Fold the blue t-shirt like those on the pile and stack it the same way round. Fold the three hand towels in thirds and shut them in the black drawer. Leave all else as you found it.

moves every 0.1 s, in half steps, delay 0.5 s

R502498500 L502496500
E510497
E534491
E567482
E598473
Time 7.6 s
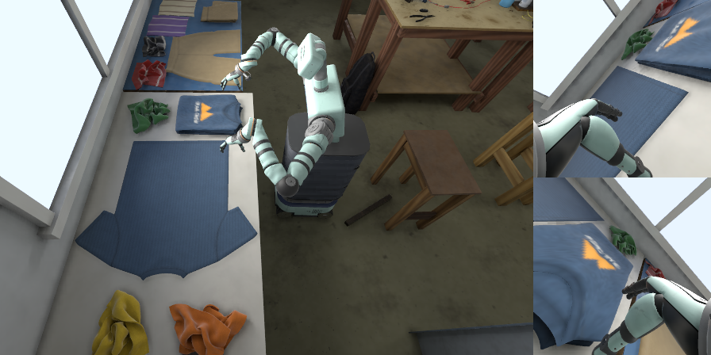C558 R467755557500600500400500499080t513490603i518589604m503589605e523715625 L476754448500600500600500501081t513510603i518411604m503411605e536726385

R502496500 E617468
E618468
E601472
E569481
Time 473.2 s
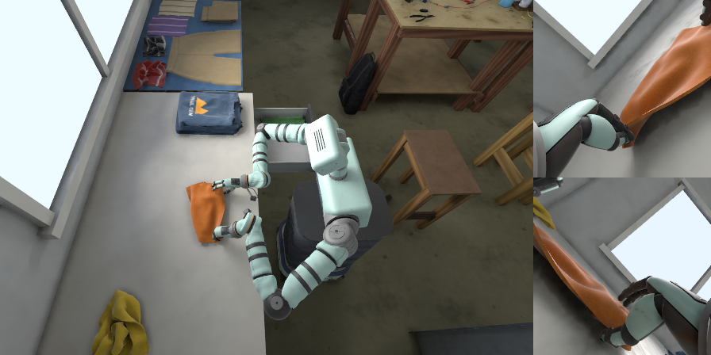C558 R463774403434575495425434493049t513509605i518570606m503570606e514756482 L468773347480598499598520508000t510462603i517466602m502459607e526734279

hold
R502500500500500502500t500504500i500498500m500497500
R504502500t500506500i500495500m500495500
R506502500498500502500t500506500m500495500
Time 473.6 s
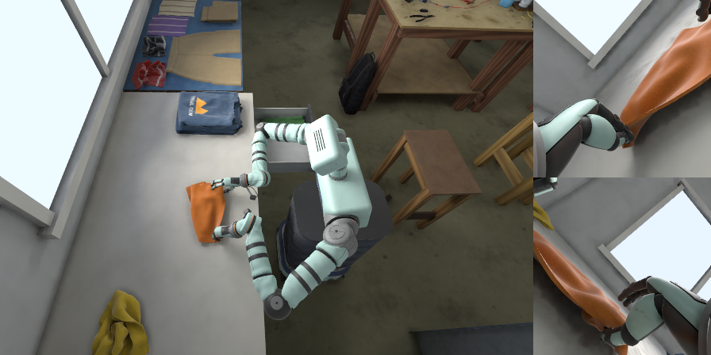C558 R462771403434575495425434493049t513509605i518570606m503570606e513755481 L468773347480598499598520508000t510462603i517466602m502459607e526734279

R508502501t500505500i500495500m500494500
R508502501t500504500i500495500m500494500
R508502501t500504500i500494500m500494500
R508502501t500504500i500494500m500494500
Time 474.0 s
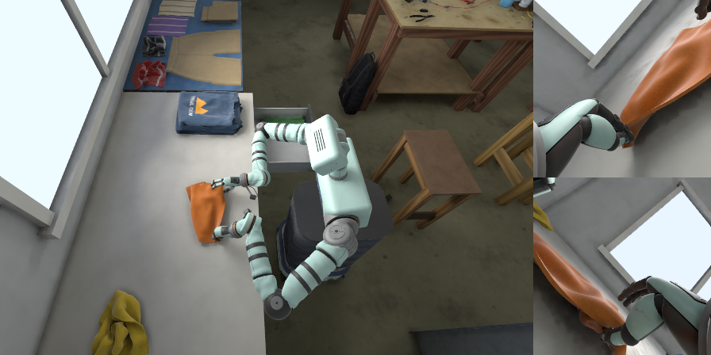C558 R462771403434575495426433493048t513509605i518570606m503570606e513755481 L468773347480598499598520508000t510462603i517466602m502459607e526734279

R508500501t500504500i500494500m500494500
R506498500t500505500i500494500m500494500
Rt500505500i500494500m500494500
R502498500t500505500i500494500m500494500
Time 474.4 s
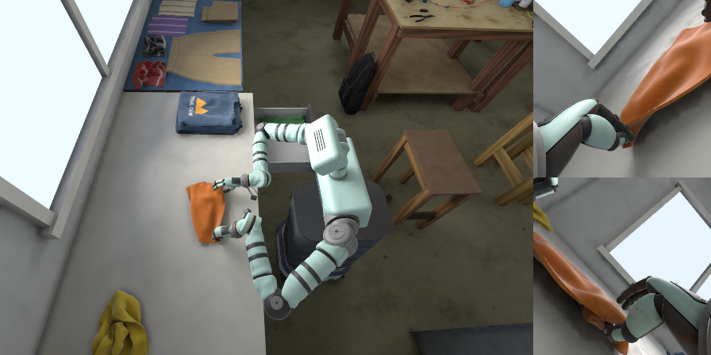C558 R463772403433574494426433494033t513516605i518562606m503561606e514756482 L468773347480598499598520508000t510462603i517466602m502459607e526734279

Rt500505500i500494500m500494500
Rt500506500i500493500m500494500
Rt499506499i500493499m500494499
Rt500506499i500492499m500493499
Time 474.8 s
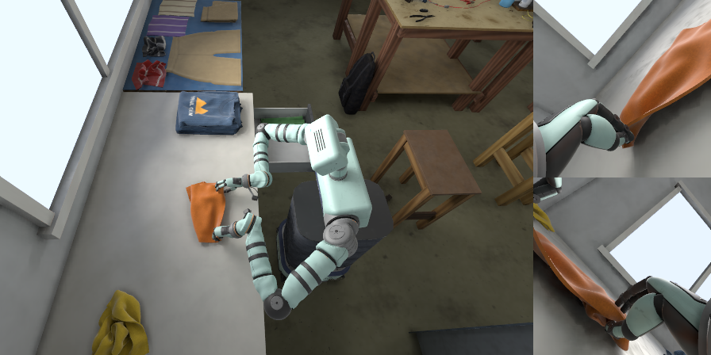C558 R464773403433574494426433494022t513520605i518556606m503555606e514757482 L468773347480598499598520508000t510462603i517466602m502459607e526734279

Rt500506500i500493499m500493499
Rt500502499i500493498m500493499
R504490500500500498500t501510497i499492497m501495497 L504490500
R506478502500500494500t502525490i497484493m502490494 L506478500
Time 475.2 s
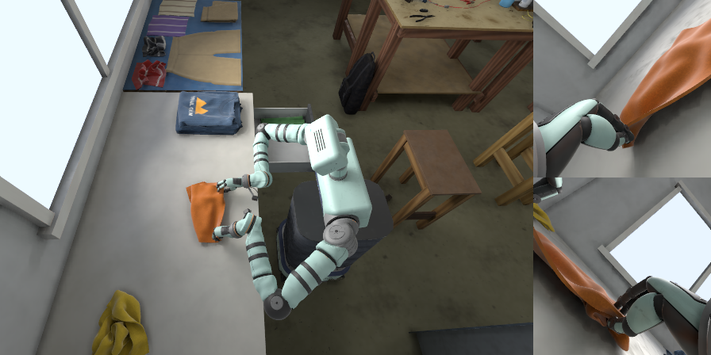C558 R464773403433574494426433494010t513526605i518549606m503548606e514757482 L468773347480598499598520508000t510462603i517466602m502459607e526734279

R508468503501500492500t504537482i496477488m502486492 L508470501
R508466501501500490500t505538479i496475486m501485491e490486495 L510468501
R508466501503500490500e488484495 L508468501
R508464501503500490500t505538479i496476486m502484491e490486493 L508466501
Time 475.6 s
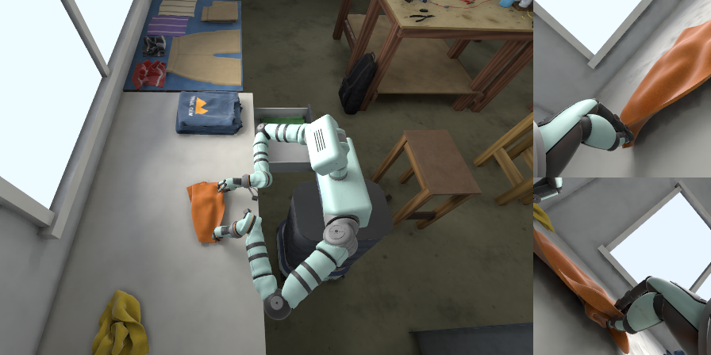C558 R465773403433574494426433494005t513526605i519543606m502544607e514757482 L468773347480598499598520508000t510462603i517466602m502459607e526733279

R508464501501502490500e490490493 L508466501
R508468501501502492500 L508470503
R506478502500500494500t505539479 L508480503
R504488502 L504490500
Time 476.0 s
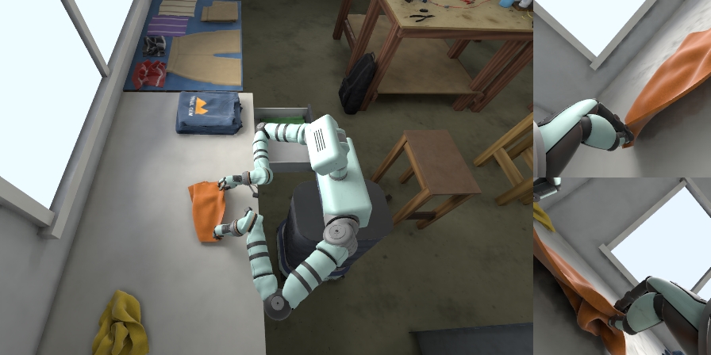C558 R466768403438578495422437494002t513528605i518541605m503544607e513755482 L469768347480598499598520508000t510462603i517466602m502459607e526731278

L502494500
hold
hold
hold
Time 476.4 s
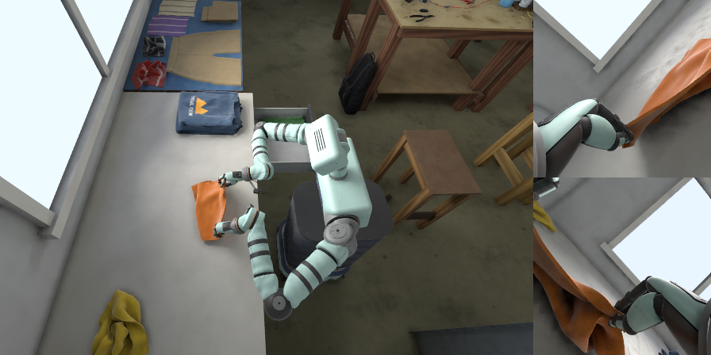C558 R467761403443582496418443493002t512528605i518541605m502544607e511753480 L471761347480598499598520508000t510462603i517466602m502459607e525727278

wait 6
R502480500500500498500 L504480500500500502500
R504462500500500494500 L504462500500500504500
R504454500500500494500 L506452500500500506500
R504450502500500494500e485478491 L508448503498500506500
R504446502501500492500e483474489 L508444503498500506500
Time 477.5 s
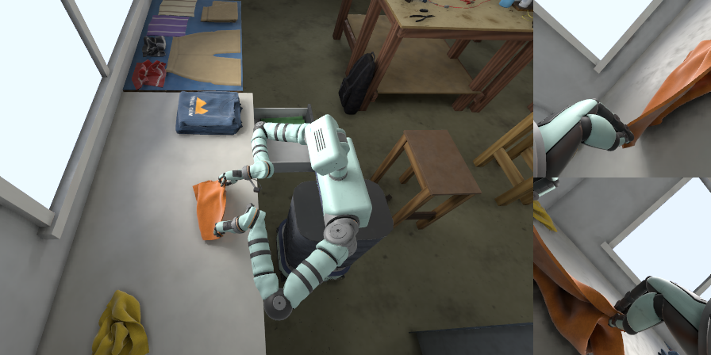C558 R467760403444583496417444493002t512528605i518541605m502544607e511753480 L471760347480598499598520508000t510462603i517466602m502459607e525726278

R504444500501500492500e483474485 L508442503499500508500
R506444500501500492500e483472483 L508442503499502508500
R506446502501500492500 L508444501500502506500
R504446502501500492500 L508446501500500506500
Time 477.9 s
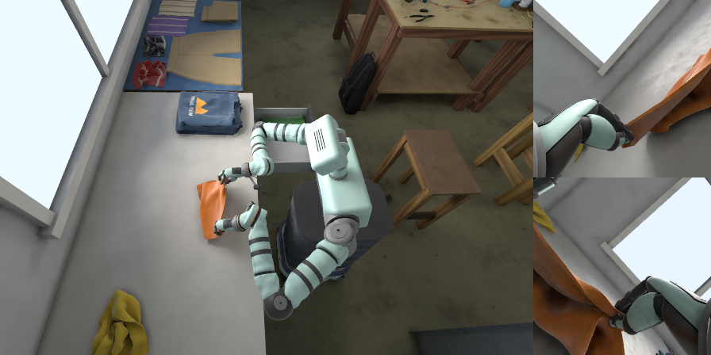C558 R468753404448585496415448493002t512528605i518541605m502544607e509750478 L471753347477597499597524508000t510462603i517466602m502459607e525721278

R504448500501500492500 L506448502499500508500
R504452500501500492500 L506454502498500506500
R504456502500500494500 L506460500498500504500
R504472502 L504474500500500504500
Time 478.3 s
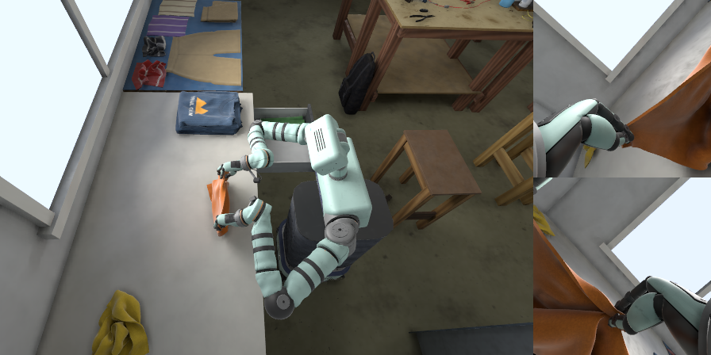C558 R468742404453588496412453492002t512528605i518541605m502543607e505744474 L472741347471596498596529507000t510462603i517466602m502459607e526714278

hold
R504496500 L502496502
hold
hold
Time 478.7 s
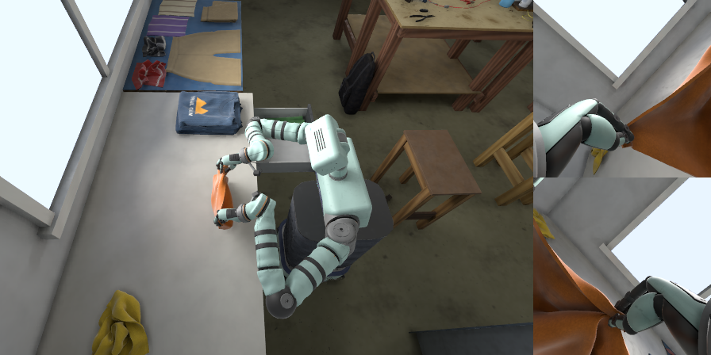C558 R469733404458591496410458492002t512527605i518541605m502543606e502737473 L473732347468595497594533507000t510462603i517466602m502459607e526710278

hold
hold
hold
hold
